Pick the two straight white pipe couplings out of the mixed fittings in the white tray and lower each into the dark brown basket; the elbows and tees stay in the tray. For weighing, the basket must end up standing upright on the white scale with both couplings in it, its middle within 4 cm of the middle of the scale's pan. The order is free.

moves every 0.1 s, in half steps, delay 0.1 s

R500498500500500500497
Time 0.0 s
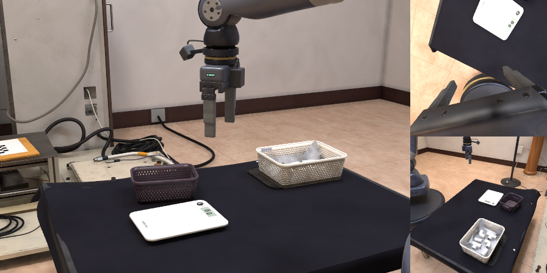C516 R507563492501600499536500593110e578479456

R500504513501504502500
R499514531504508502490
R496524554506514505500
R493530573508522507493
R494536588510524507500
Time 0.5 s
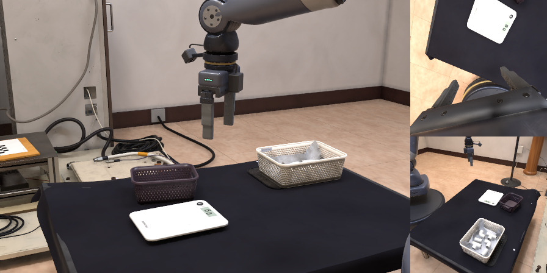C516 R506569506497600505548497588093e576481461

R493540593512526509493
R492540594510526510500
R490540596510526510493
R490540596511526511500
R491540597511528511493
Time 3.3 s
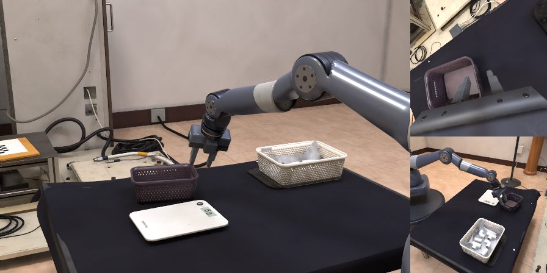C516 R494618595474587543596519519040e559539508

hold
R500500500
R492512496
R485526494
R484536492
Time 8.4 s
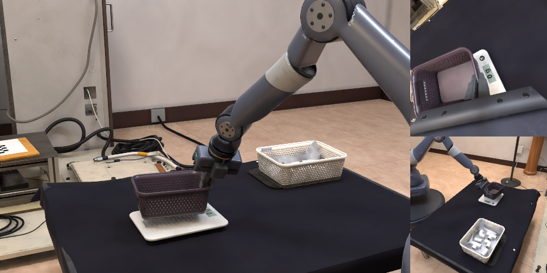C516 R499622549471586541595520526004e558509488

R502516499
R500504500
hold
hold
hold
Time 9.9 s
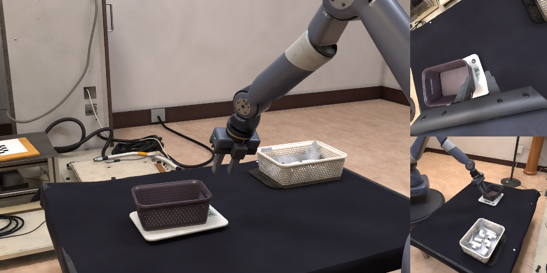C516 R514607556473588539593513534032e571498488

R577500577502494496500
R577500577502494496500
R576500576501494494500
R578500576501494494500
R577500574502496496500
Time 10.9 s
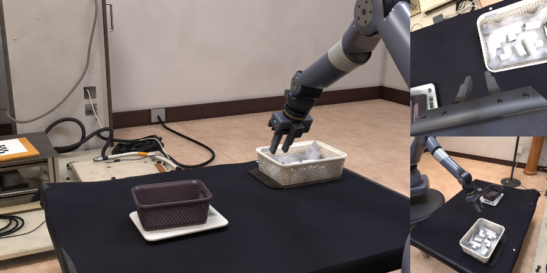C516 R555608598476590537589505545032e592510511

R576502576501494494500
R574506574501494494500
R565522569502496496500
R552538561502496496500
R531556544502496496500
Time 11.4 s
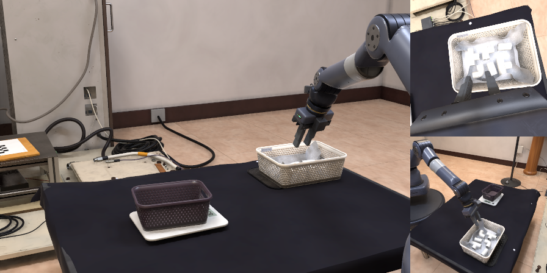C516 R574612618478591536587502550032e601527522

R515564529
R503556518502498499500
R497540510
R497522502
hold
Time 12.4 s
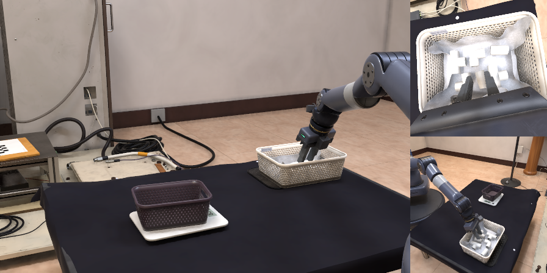C516 R576629625478591536585500552029e601543526

R495534506
R495528506
R496528505
R498524504
R498514501
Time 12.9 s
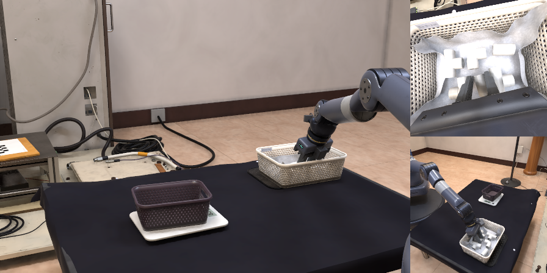C516 R575636627478590537585499553029e601552528

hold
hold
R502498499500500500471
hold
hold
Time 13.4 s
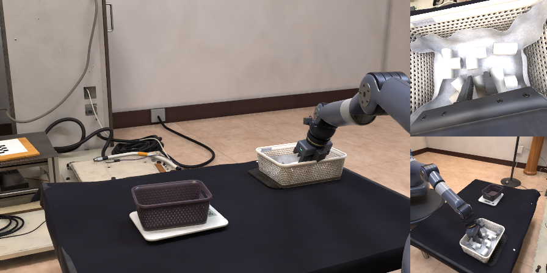C516 R575637627478590537585499553025e601553528

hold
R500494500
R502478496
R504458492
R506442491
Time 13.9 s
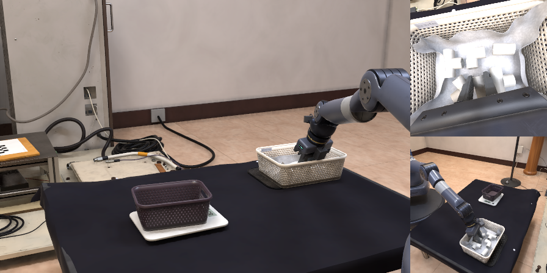C516 R576633626478590537585499553025e601548527

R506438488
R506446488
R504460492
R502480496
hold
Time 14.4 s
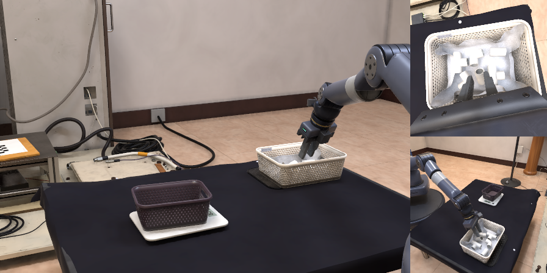C516 R577621624478590537585499553023e602537525

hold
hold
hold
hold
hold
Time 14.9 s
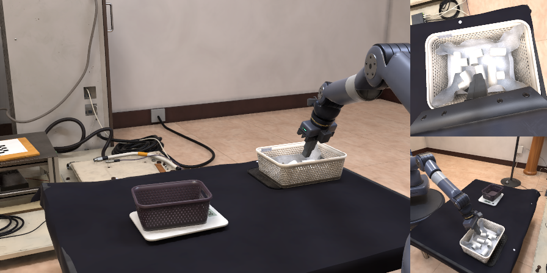C516 R577621624478590537585499553000e602537525

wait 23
R500498500500500500514
R498506501503500500511
R496516501503502500522
R494522502503504500500
R494522505503502500516
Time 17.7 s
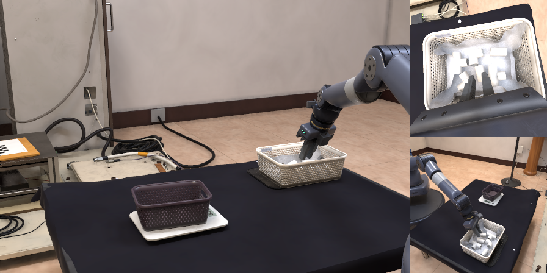C516 R576625625478590538586499551029e601539525

R495524506503502500500
R495528506503502500500
R496530505
R498524504
R505516506
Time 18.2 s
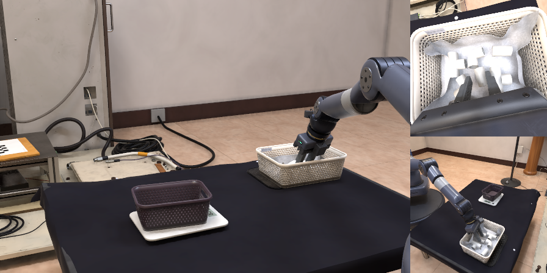C516 R575632626479589540586498551033e600546527

R509508508
R504510505
R496514501
R494516499
R496512501
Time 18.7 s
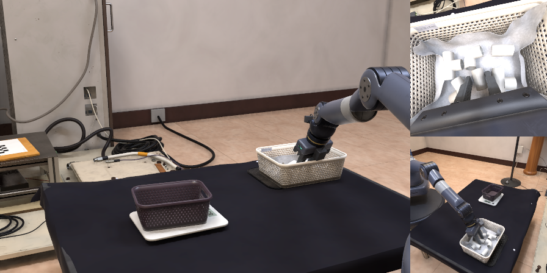C516 R575636627478589540586498551033e601551527

hold
hold
hold
R500498500500500500467
hold
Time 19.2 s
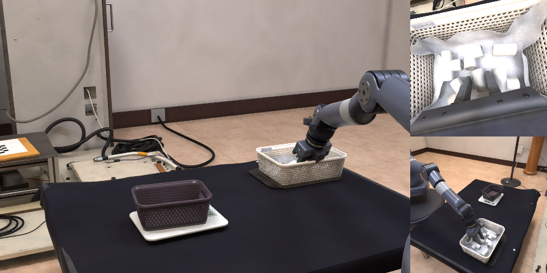C516 R575637628478589540586498551030e600552528

hold
hold
R502488496
R504468492
R506450491
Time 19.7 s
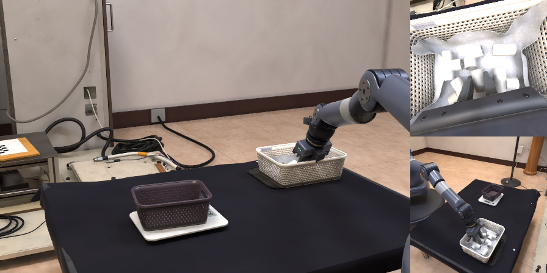C516 R575633627478589540586498551024e601548527

R506440488
R507442487
R506450488
R502470493
R500486497
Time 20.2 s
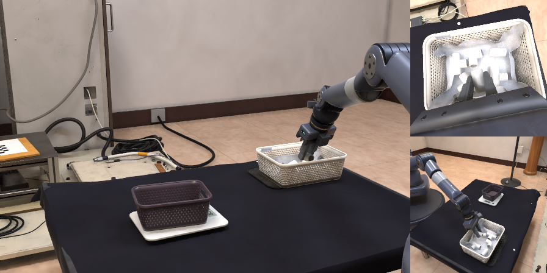C516 R577622624479589540586498551024e601535525

hold
hold
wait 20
R502476493500502500500
R502452486500504500500
R488436471497508500500
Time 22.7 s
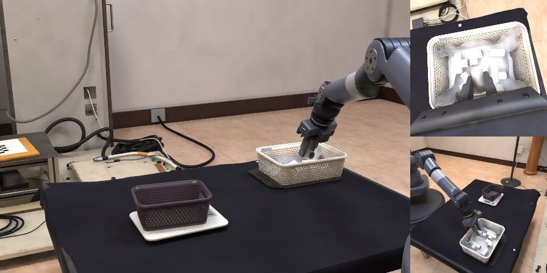C516 R577617623479589540587498549024e602530523

R469436456496514498500
R446454443496518498500
R427480435493520498500
R418492432495520496500
R417496435496520498500
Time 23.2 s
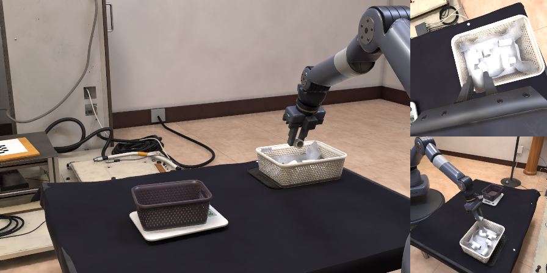C516 R561607608488591539594498534024e591515513

R417498435496520498500
R416498433496520498500
R419498434496520498500
R419498434496520498500
R417498435498520497500
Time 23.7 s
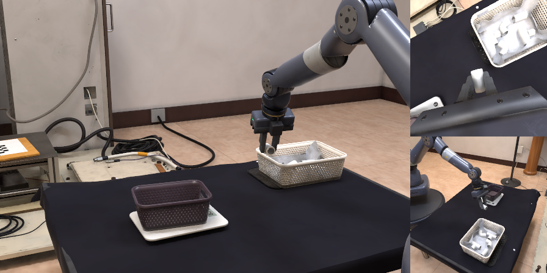C516 R537607588499593537599496514024e577510504

R416498433498520497500
R419498434499520498500
R419498434499520498500
R417498435499520498500
R420498435500522497500
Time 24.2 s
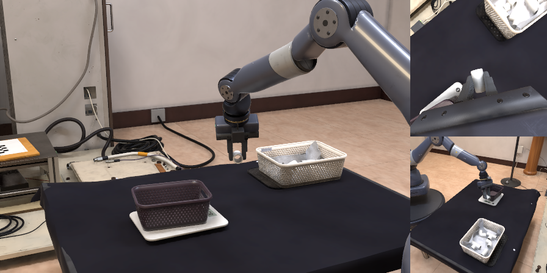C516 R516607571507593536600493496024e562513496

R420498435500522497500
R416498433500520497500
R419498436500520497500
R420500435502520496500
R425516439502520496500
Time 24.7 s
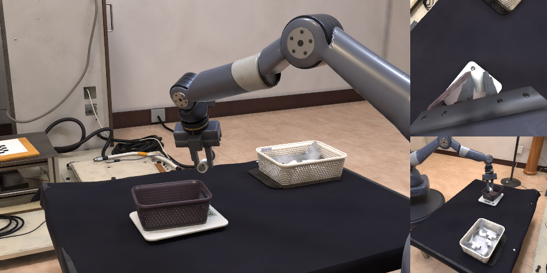C516 R492607552519592534596490474024e547523487

R433534446503520498500
R457560467502516499500
R480578487502510499500
R497584502502508499500
R505578506
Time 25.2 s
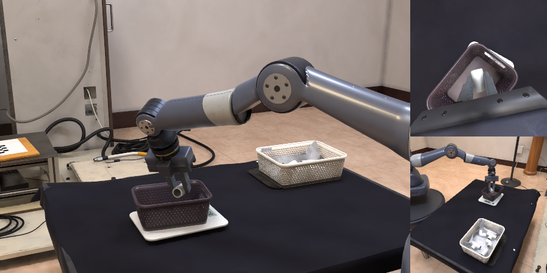C516 R484624546525591533592488463024e538544485

R506560508500502500500
R506540505500502500515
R502518503500500500514
R501504502
hold
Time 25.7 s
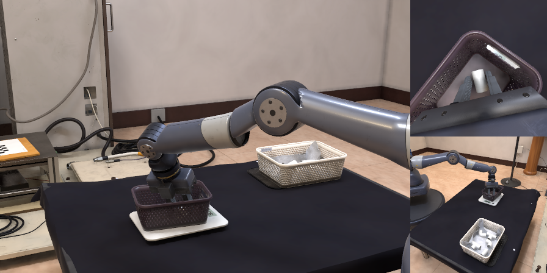C516 R485633547526591533592488462038e537551486

hold
hold
hold
R499486498504506505500
R498470497507514510500
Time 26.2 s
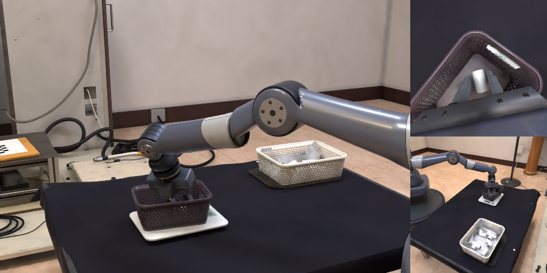C516 R485632547525591534591491459038e538550486

R495454494510520513500
R495446494512524516500
R494440495513528517500
R494436495512530519500
R498442497512528519500
